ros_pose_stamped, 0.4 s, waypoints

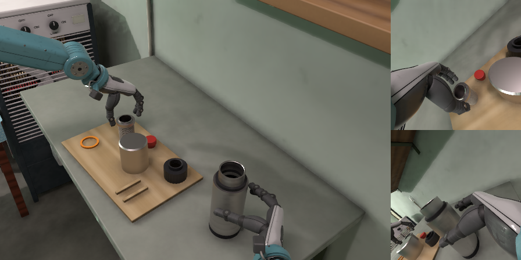R 622 28 109, 0 98 -17, 100 0 0, 87, tips 15 -2 126, 21 98 126, 4 101 125. L 614 447 91, 0 0 -100, -100 0 0, 64, tips 15 -8 125, 21 -87 126, 4 -87 125. Camera 217 -274 673, 54 58 -61, 75 -65 4
right_pose: {position: {x: 0.6222, y: 0.0277, z: 0.1090}, orientation: {x: -0.542, y: -0.542, z: -0.453, w: 0.456}}
right_gripper: {position: 0.0870}
right_thumb: {thumb_x: 0.0149, thumb_y: -0.0024, thumb_z: 0.1257}
right_index: {index_x: 0.0212, index_y: 0.0980, index_z: 0.1265}
right_middle: {middle_x: 0.0041, middle_y: 0.1011, middle_z: 0.1252}
left_pose: {position: {x: 0.6144, y: 0.4468, z: 0.0906}, orientation: {x: -0.707, y: 0.707, z: 0.000, w: 0.000}}
left_gripper: {position: 0.0642}
left_thumb: {thumb_x: 0.0151, thumb_y: -0.0077, thumb_z: 0.1247}
left_index: {index_x: 0.0211, index_y: -0.0867, index_z: 0.1256}
left_middle: {middle_x: 0.0042, middle_y: -0.0871, middle_z: 0.1251}

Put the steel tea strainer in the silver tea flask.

right_pose: {position: {x: 0.6216, y: 0.0469, z: 0.1050}, orientation: {x: -0.542, y: -0.541, z: -0.457, w: 0.452}}
right_gripper: {position: 0.0938}
right_thumb: {thumb_x: 0.0150, thumb_y: -0.0077, thumb_z: 0.1248}
right_index: {index_x: 0.0211, index_y: 0.1013, index_z: 0.1261}
right_middle: {middle_x: 0.0041, middle_y: 0.1008, middle_z: 0.1251}
left_pose: {position: {x: 0.6132, y: 0.4465, z: 0.0803}, orientation: {x: -0.707, y: 0.707, z: 0.000, w: 0.000}}
left_gripper: {position: 0.0663}
left_thumb: {thumb_x: 0.0153, thumb_y: -0.0062, thumb_z: 0.1246}
left_index: {index_x: 0.0211, index_y: -0.0869, index_z: 0.1256}
left_middle: {middle_x: 0.0043, middle_y: -0.0879, middle_z: 0.1252}
